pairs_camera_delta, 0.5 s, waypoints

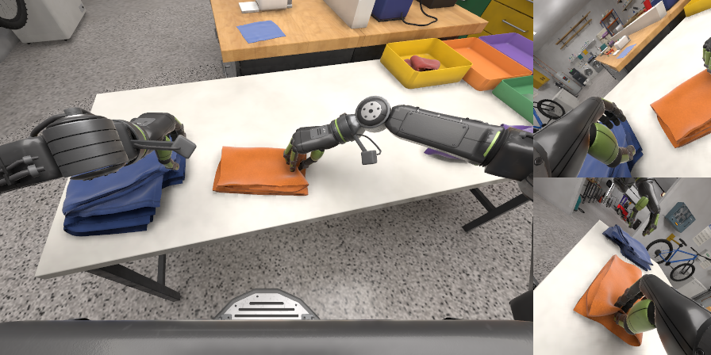R 79 -30 606, -23 55 80, -97 -16 -17, 4, tips 13 35 125, 22 54 127, 4 54 126, -13 49 123, -27 49 109. L -193 -54 486, 0 39 92, -1 92 -39, 46, tips 15 -17 124, 21 -77 126, 4 -77 125, -13 -78 121, -27 -79 110. Base. Head 0 55. Camera 509, 0 -57 -82

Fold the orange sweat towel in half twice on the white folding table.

R: position x=+14 y=+2 z=+3 rotation rx=-0.1 ry=+5.1 rz=-3.6 grip=+21 thumb thumb_x=+2 thumb_y=-13 thumb_z=-1 index index_x=-1 index_y=+17 index_z=-2 middle middle_x=+1 middle_y=+17 middle_z=-1 ring ring_x=+0 ring_y=+18 ring_z=-1 little little_x=-1 little_y=+19 little_z=+1 | L: position x=+0 y=+0 z=+0 grip=+1 thumb thumb_x=+0 thumb_y=+0 thumb_z=+0 index index_x=+0 index_y=+0 index_z=+0 middle middle_x=+0 middle_y=+0 middle_z=+0 ring ring_x=+0 ring_y=+0 ring_z=+0 little little_x=+0 little_y=+0 little_z=+0 | base forward=+0 left=+0 turn_left=+0.0
